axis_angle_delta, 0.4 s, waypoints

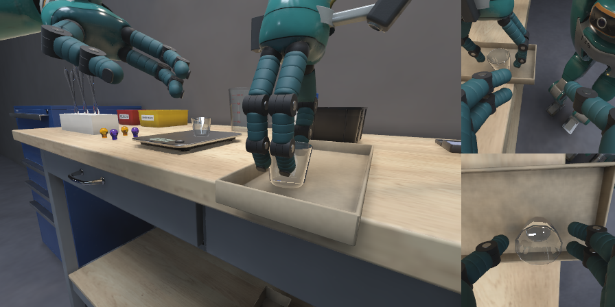R 394 -117 42, 0 0 -100, -71 70 0, 62, tips 0 -40 146, 12 39 147, -12 39 147. L 419 26 116, -61 -62 -50, -71 70 0, 56, tips 0 37 146, 12 -36 147, -12 -36 147. Camera 188 -16 86, 96 -17 -22, -18 -98 0

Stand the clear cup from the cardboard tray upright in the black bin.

right position: 0.0 0.0 0.0; rotation: 0.74 -0.67 -0.11 0.1; gripper: 5.2; thumb: 0.0 0.5 0.0; index: 0.0 -0.5 0.0; middle: 0.0 -0.5 0.0
left gripper: 5.6; thumb: 0.0 0.0 0.0; index: 0.0 0.0 0.0; middle: 0.0 0.0 0.0
